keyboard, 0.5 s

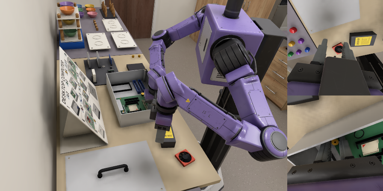R 101 707 765, 0 100 0, -99 0 -11, 24. L 106 570 499, 0 100 0, 18 0 98, 40. Base. Camera 740, 5 62 78, 100 -8 0

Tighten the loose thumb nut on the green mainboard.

R> e2 x24
